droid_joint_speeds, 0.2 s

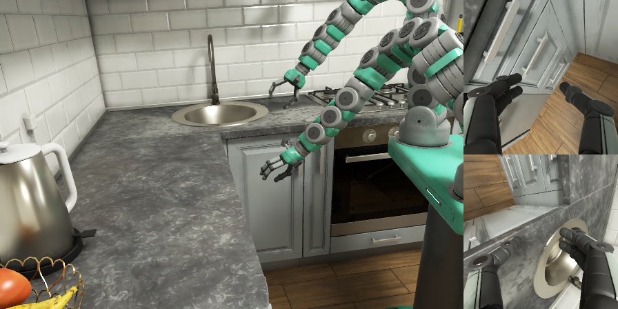R joints 36 4 8 31 35 6 -76, 559 -464 972, 61 2 -79, 79 2 61, 60, tips 0 -39 146, 12 38 147, -12 37 146. L joints -33 15 -28 29 43 -3 74, 598 -159 752, 70 -8 -71, -60 -60 -53, 60, tips 0 39 145, 12 -38 147, -12 -38 147. Camera 598 1085 1324, 11 -93 -36, -99 -9 -6

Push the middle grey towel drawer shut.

done
